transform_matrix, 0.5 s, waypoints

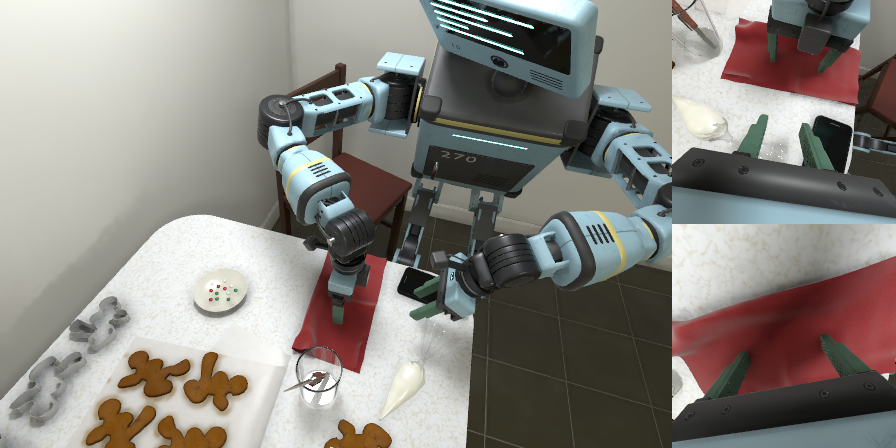R 557 -230 14, 0 0 -100, -100 -2 0, 98. L 567 -77 83, 1 -56 -83, -100 -1 -1, 44. Camera 1030 -127 722, -68 -19 -70, -30 95 4
right matrix: 0.024 -1.000 0.002 0.557 -1.000 -0.023 0.004 -0.230 -0.004 -0.002 -1.000 0.014; gripper: 0.098
left matrix: 0.002 -1.000 0.011 0.567 -0.831 -0.008 -0.556 -0.077 0.556 -0.008 -0.831 0.083; gripper: 0.044

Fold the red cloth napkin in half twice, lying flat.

right matrix: 0.024 -1.000 -0.001 0.557 -1.000 -0.024 0.003 -0.260 -0.003 0.001 -1.000 0.040; gripper: 0.044
left matrix: 0.013 -1.000 0.010 0.560 -0.871 -0.016 -0.490 -0.136 0.491 -0.002 -0.871 0.062
